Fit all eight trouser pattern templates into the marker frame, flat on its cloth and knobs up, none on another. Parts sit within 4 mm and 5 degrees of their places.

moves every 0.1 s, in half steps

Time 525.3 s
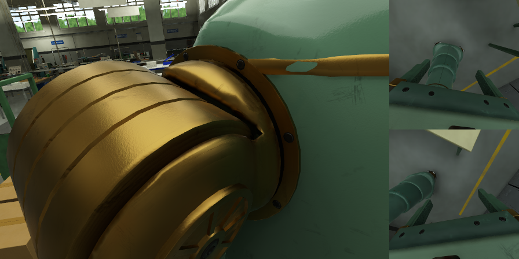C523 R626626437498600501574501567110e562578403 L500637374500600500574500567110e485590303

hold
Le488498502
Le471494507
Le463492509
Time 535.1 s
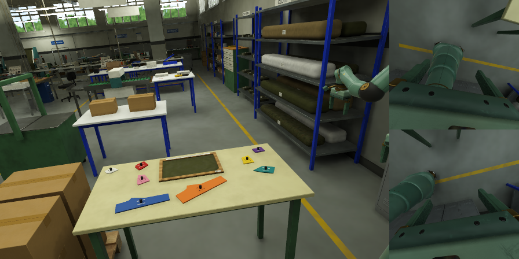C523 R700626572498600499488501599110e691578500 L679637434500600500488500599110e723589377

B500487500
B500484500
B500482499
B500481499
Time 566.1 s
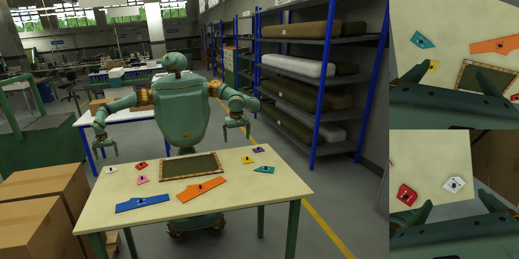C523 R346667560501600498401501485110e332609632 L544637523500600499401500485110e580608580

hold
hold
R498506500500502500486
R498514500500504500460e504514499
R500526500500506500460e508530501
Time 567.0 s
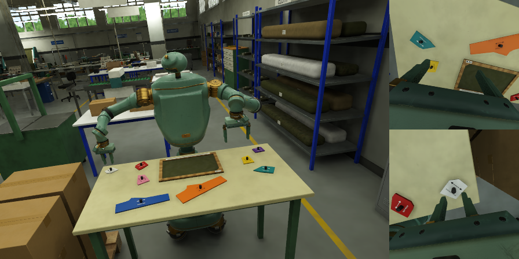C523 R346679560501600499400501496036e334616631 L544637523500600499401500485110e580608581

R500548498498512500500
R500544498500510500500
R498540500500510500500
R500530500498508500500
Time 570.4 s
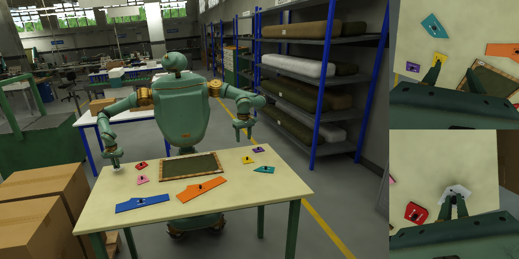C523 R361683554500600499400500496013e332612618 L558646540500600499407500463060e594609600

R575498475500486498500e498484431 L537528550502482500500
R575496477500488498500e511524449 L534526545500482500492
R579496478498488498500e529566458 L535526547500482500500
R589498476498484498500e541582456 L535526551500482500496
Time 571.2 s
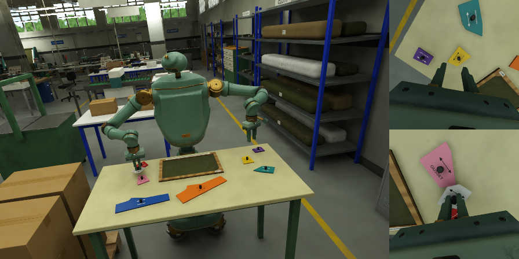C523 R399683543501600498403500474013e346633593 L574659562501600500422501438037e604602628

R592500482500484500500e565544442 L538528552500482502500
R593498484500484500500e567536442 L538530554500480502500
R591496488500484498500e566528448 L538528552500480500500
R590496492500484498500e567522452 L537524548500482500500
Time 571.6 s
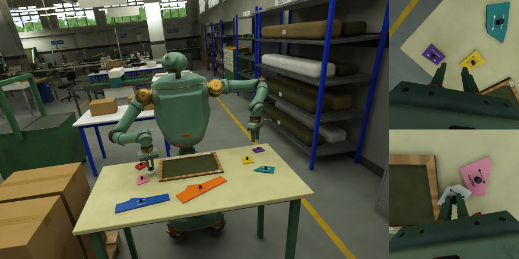C523 R419683540501600498407500462013e361641581 L582665574501600500432500427037e605590640

R590496492500486500500e569518453 L532522545500484500500
R590498492500486500500e573516455 L530520542500484500500
R590498492498484498500e574514461 L524518534500486500500
R593500496498484498500e579512464 L522516531500488500500
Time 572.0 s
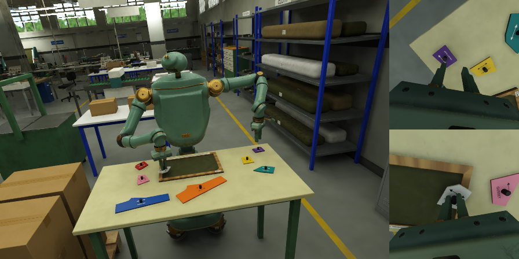C523 R439683538501600498412500452013e377645571 L589670583501600500441500419037e604581645

R593498498500484498500e580508468 L519512525500490500500
R591496500500484498500e580506472 L516510520500494500500
R592496502500484500500e584504479 L510506512500496500500
R594498504500484500500e589502485 L503502508500496500500
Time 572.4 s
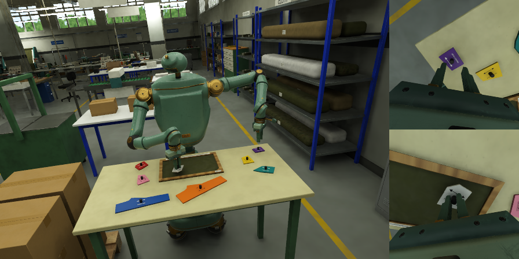C523 R460682538501600499419500441013e396646565 L592672587501600500446500416037e603578647

R594498506500486498500e588500491 L501502506
R592500506498484498500e587500497
R590500507498484498500e586496501
R589502509500486498500e582494506
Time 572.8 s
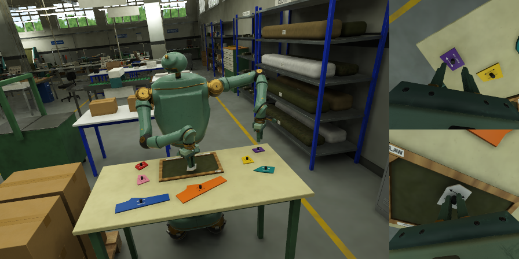C523 R481682539501600499427500432013e415645563 L592673588501600500447500415037e603578647

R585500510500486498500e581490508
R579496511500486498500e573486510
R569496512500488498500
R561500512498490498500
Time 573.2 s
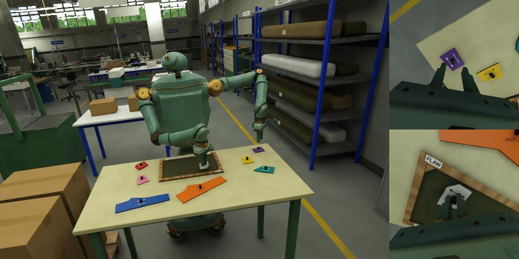C523 R498682542501600499434500425013e432642565 L592673588501600500447500415037e603578647

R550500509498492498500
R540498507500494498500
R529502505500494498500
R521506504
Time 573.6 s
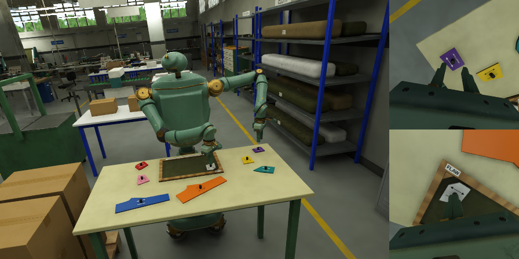C523 R508683543501600499438500421000e440639567 L592673588501600500447500416037e603578647

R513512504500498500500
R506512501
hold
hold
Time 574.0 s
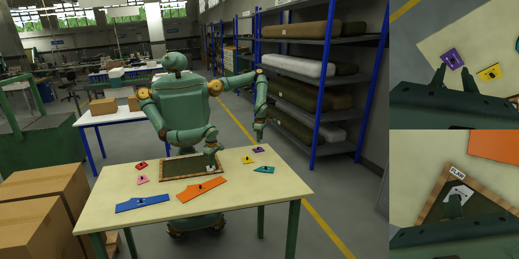C523 R510685544501600499439500421000e442638568 L592673588501600500447500416037e603578647

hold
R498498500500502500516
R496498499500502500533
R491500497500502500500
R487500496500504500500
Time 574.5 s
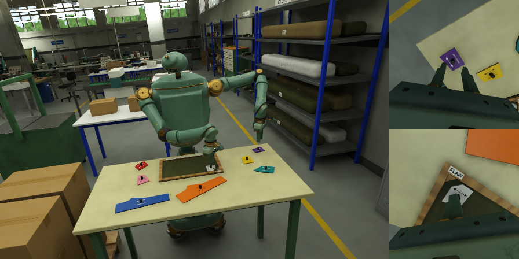C523 R509685543501600499438500422000e441638568 L592673588501600500447500416037e603578647

R489498496
R491500497502502500500
R496504501
R498510502500502500500
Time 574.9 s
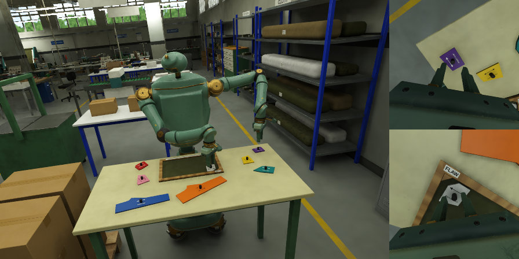C523 R507685543501600499437500423033e440639567 L592673588501600500447500416037e603578647

R500518502
R500522500
R500518500
R500510500
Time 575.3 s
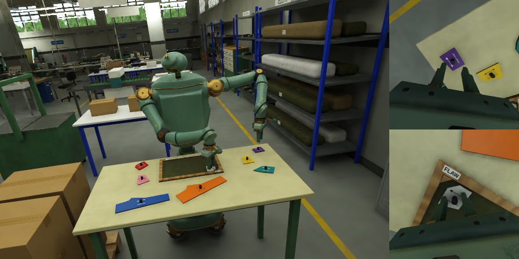C523 R507689543501600499436500423033e440640568 L592673588501600500447500416037e603578647

R500504502
hold
hold
R498504500500500500467
hold
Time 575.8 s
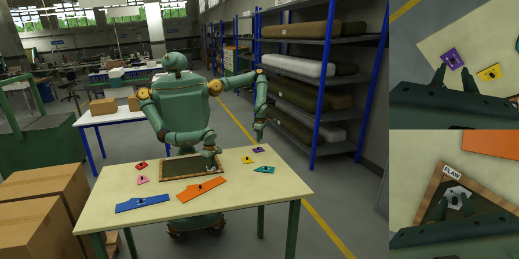C523 R507689543502600499436500423032e440640568 L592673588501600500447500416037e603578647

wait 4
R498502500
R498500498
R500500500
R502498500500498500500
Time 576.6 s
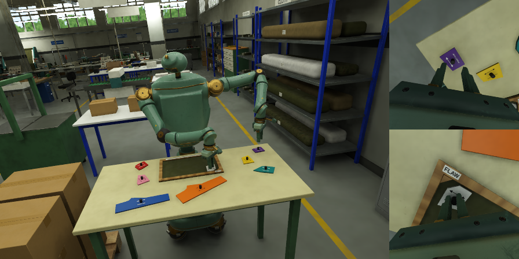C523 R507689543502600499436501423013e440640568 L592673588501600500447500416037e603578647

R506498499
R510498498500498500500
R512498500498496500500
R510498500
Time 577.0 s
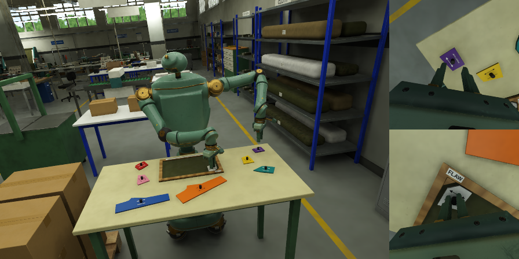C523 R510689542501600499438500421013e442639568 L592673588501600500447500416037e603578647

R508498499500498500500
R506500499
hold
hold
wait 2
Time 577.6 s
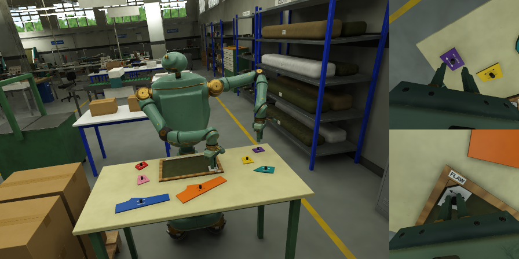C523 R511689542501600499439500421013e443638568 L592673588501600500447500416037e603578647

R500500500
R502500500
hold
R504502499
hold
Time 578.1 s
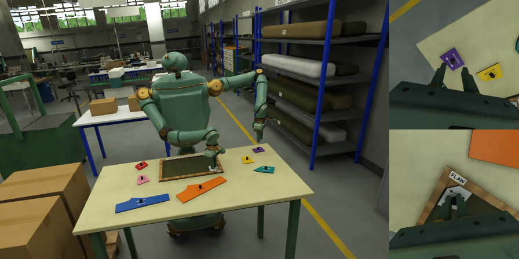C523 R511689542501600499439500421013e444637568 L592673588501600500447500416037e603578647

R502502500
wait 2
R502502500
hold
R502502498
R502502498
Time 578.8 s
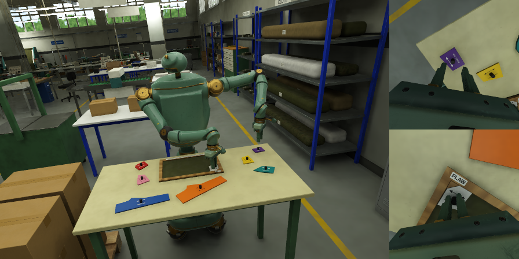C523 R512689542501600499438500421013e445637569 L592673588501600500447500416037e603578647

R504502497
hold
hold
R501502496500498498518
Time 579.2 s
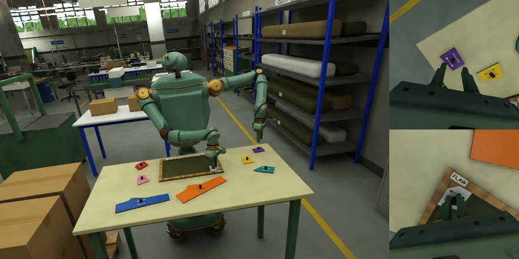C523 R512689542501600499438500421013e445637569 L592673588501600500447500416037e603578647

hold
hold
hold
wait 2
R500494500500500500500
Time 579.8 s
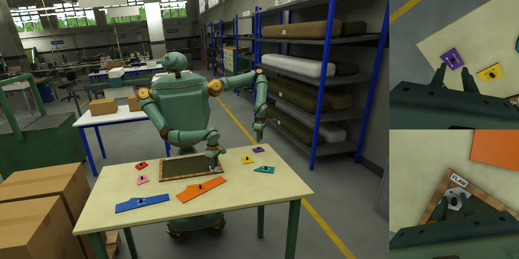C523 R512689542502600499439501421031e445637568 L592673588501600500447500416037e603578647

R500484500
R500470502
R498460500500500500503
R495466495500502500500
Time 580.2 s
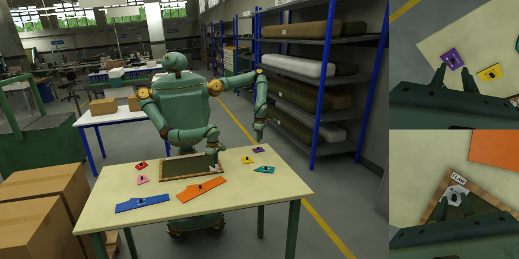C523 R512683542502600499439501421031e445636567 L592673588501600500447500416037e603578647

R491478485500504498500
R485488472498506498500
R477494459497508496500
R470498444495512497500
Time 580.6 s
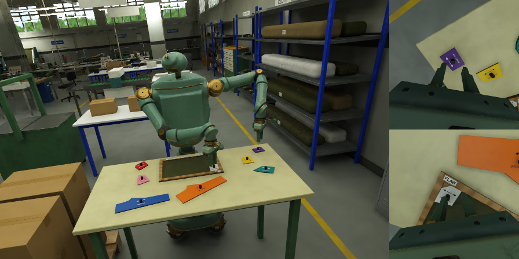C523 R509680536503600498435501424034e442635565 L592673588501600500447500416037e603578647

R467498437495514495500
R463498429495516495503
R461498428495516495500
R461500430493514495500
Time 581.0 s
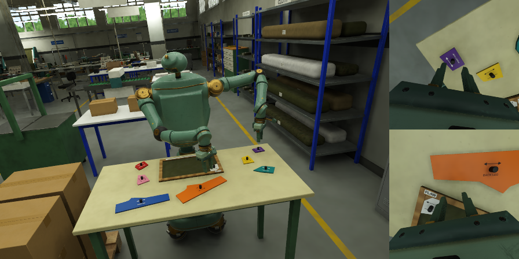C523 R501680520507600494427501432037e436633560 L592673588501600500447500416037e603578647

R463500429493514495500
R465498427493516495500
R467498427493516497500
R473498440493512497500
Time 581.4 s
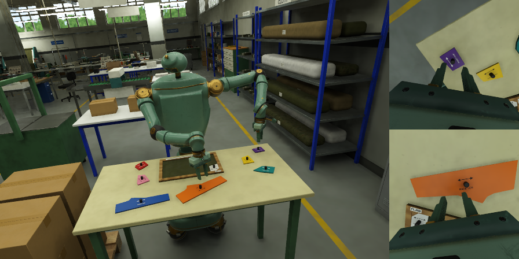C523 R494680504509599489419500441037e434629556 L592673588501600500447500416037e603578647

R478498453495510497500
R484504468495508497500
R491510483
R495520495
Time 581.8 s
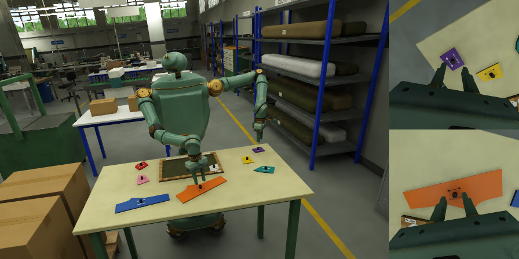C523 R490681497510598486416500445037e433627554 L592673588501600500447500416037e603578647

R498528500
R500532502
R500530500
R500522500
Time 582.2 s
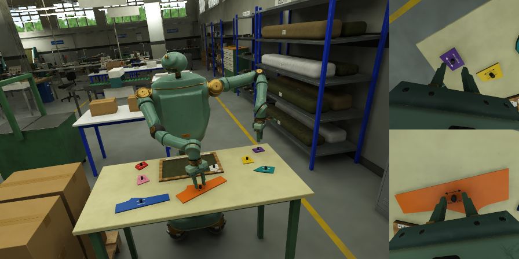C523 R490688496510598486416500445037e434627555 L592673588501600500447500416037e603578647

R500512502
hold
hold
hold
R500500500500500500491
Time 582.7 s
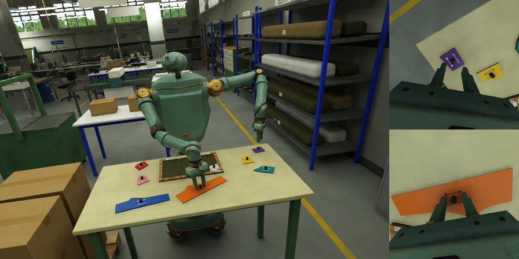C523 R490690497510598485416500445037e434628556 L592673588501600500447500416037e603578647

R500502500
R500502500
R500504500
hold
hold
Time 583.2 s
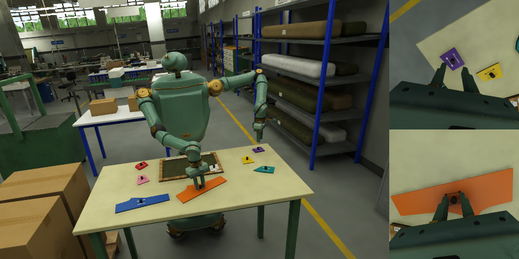C523 R490690497510598485416500445028e435628556 L592673588501600500447500416037e603578647

R500504500500502500472
hold
hold
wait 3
R500496500
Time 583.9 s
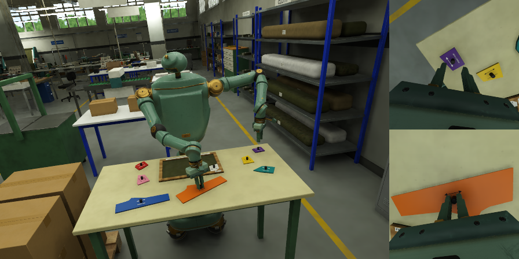C523 R490690497510598485416500446013e435627556 L592673588501600500447500416037e603578647

R500486502
R498470502
R495460505
R487466517500504500500
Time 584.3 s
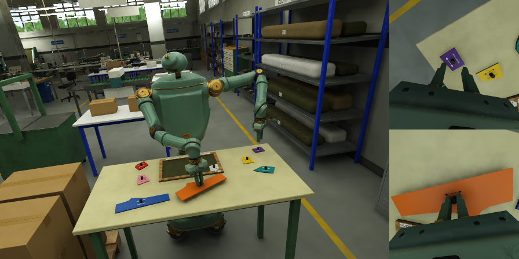C523 R490684497510598485416500446013e433628555 L592673588501600500447500416037e603578647

R479476528500508500500
R471488542500512500500e451536509
R465496555502516500500
R459500566502518502500
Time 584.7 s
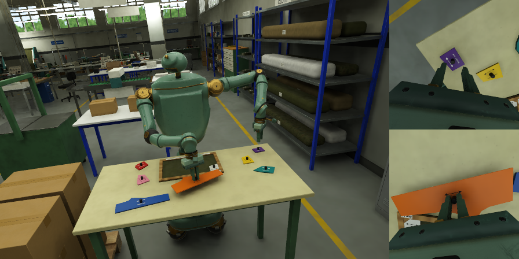C523 R484681506509598484411500454013e422636557 L592673588501600500447500416037e603578647

R456500571502520502500
R458502572502522502500
R462502572502522500500
R464502571502522500500
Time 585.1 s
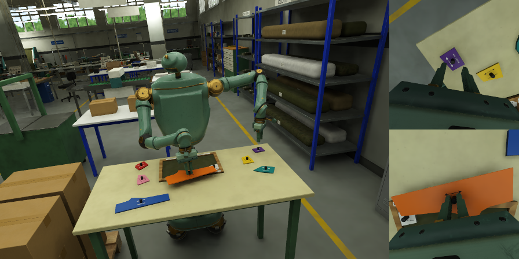C523 R474681521506598483405501468013e411646564 L592673588500600500447500416037e603578647

R466502573502522502500
R469502568500520502500
R474502561500518502500
R484506547502514502500
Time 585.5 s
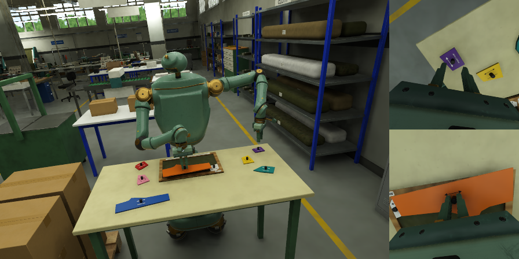C523 R467681536503598482401500483013e403651570 L592673588501600500447500416037e603578647

R490508534502510500500
R494516521
R497520509
R499516504
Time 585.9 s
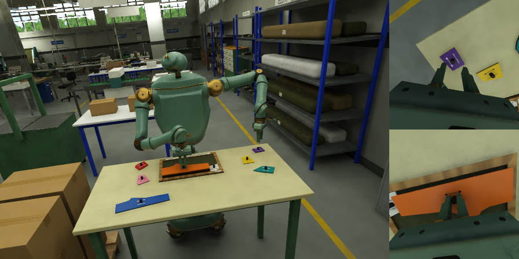C523 R466685540503598482401500488013e401653572 L592673588501600500447500416037e603578647

R500510502500502500500
hold
hold
hold
R500500500
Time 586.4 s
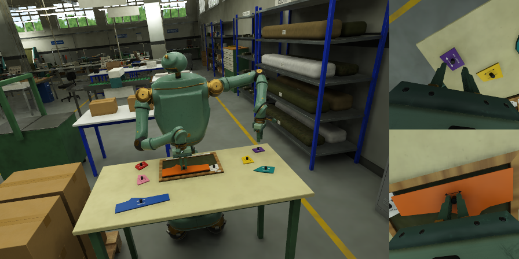C523 R466686540502598482401500488013e401653573 L592673588501600500447500416037e603578647

R500502500
R500506498
R500508498
R500506498
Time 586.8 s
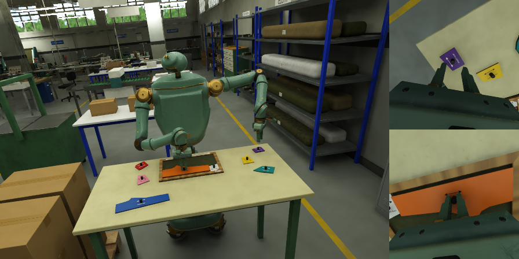C523 R466688540502598482401500488013e401654574 L592673588501600500447500416037e603578647

R500506498
R500506498
R500504498500502502500
hold
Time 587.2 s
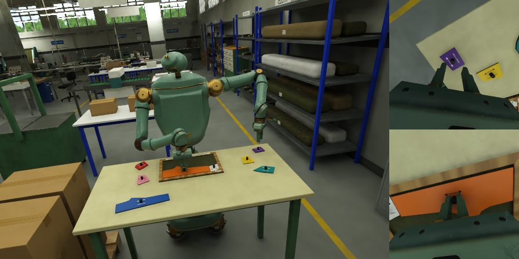C523 R466689540502598482401500489013e401654574 L592673588501600500447500416037e603578647

hold
hold
R500502498
R499500494
R501500492498500500500
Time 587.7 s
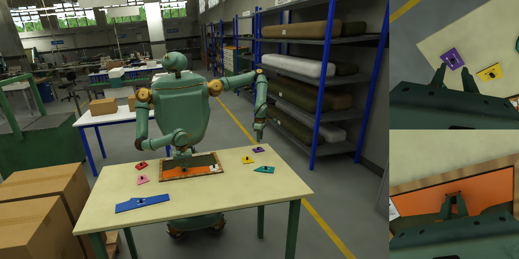C523 R466689539502598482401500489013e401653573 L592673588501600500447500416037e603578647

hold
R502500498
R500500498
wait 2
R500502498500500500518
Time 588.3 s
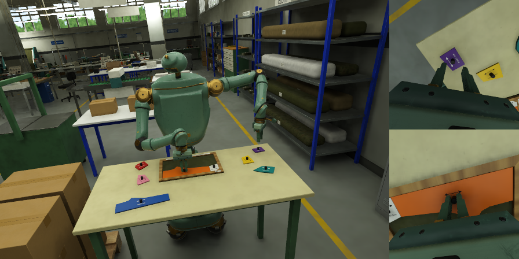C523 R466689538502598482401500489013e401653573 L592673588501600500447500416037e603578647

hold
hold
hold
hold
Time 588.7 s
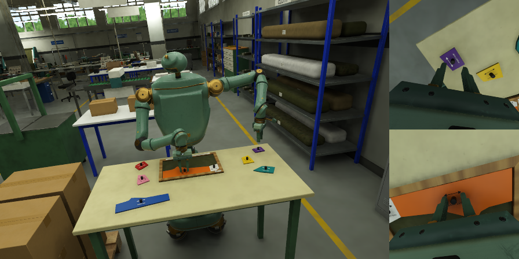C523 R466689538502598482401500489031e401653573 L592673588501600500447500416037e603578647

hold
R500492500
R500482500
R502470500
R500462500
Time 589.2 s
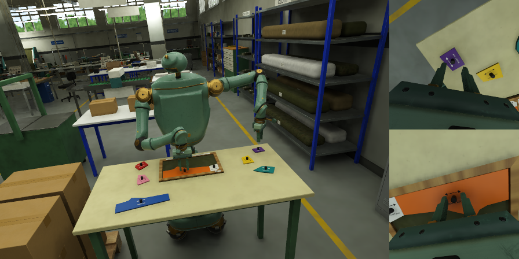C523 R466685538502598482401500489031e402652572 L592673588501600500447500416037e603578647

R495466497
R490478490
R478490477502498502500
R468496465502496502500
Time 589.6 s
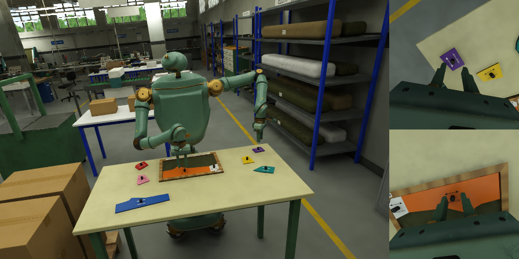C523 R464680535501598482401499489031e400650568 L592673588501600500447500416037e603578647

R455500451502496500500
R445502441502496500500
R437500432502496500500
R432498427502494500500
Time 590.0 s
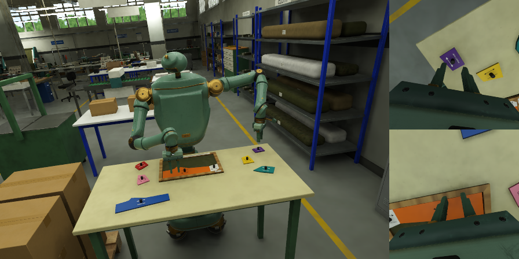C523 R453680522502599484401500485031e394647567 L592673588501600500447500416037e603578647

R430498423502494500500
R430498425502494502500
R430500425502496502500
R432500423500496500503
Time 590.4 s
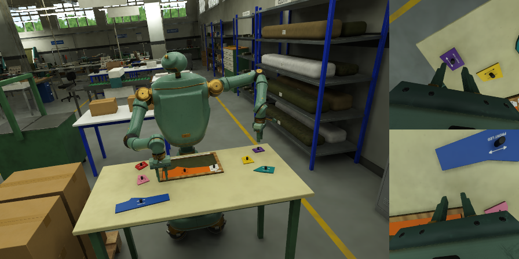C523 R437680505502599487402500481031e389642563 L592673588501600500447500416037e603578647

R430498423500494500500
R428494423502494502500
R435494430502496500500
R443498439500496500500
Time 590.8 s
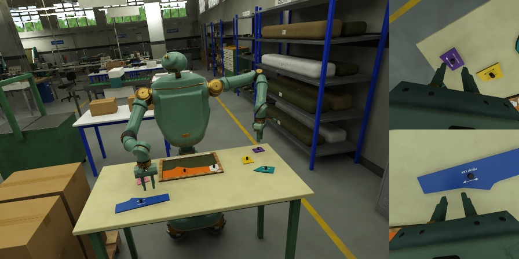C523 R422680488503599490403501477034e388635557 L592673588501600500447500416037e603578647

R455500449
R466500459500498502500
R477504472500498502500
R487510484
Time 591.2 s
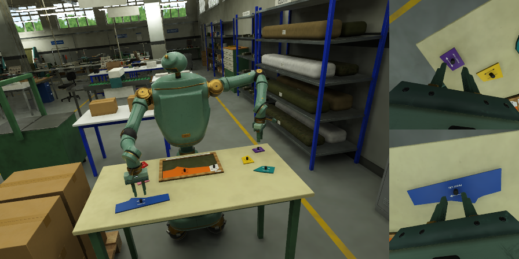C523 R414680479503600491403500475034e391629552 L592673588501600500447500416037e603578647

R497520492
R500526498
R500530502
R500532502
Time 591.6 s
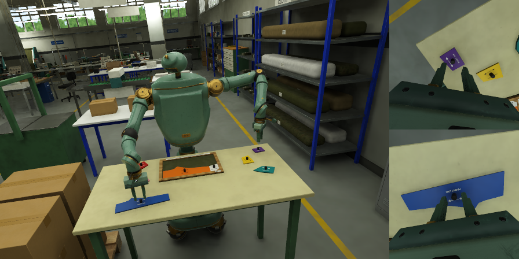C523 R414686478502599490403500475034e393629552 L592673588501600500447500416037e603578647

R500524500
R500514500
hold
hold
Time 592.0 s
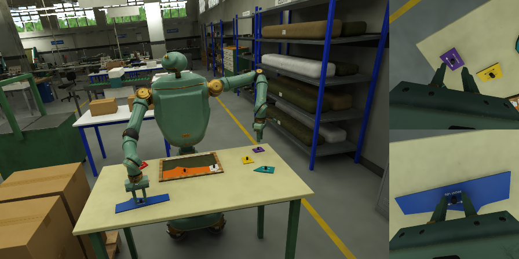C523 R414690478502599490403500475034e394630553 L592673588501600500447500416037e603578647

R500500500
hold
hold
R500498500500498500466
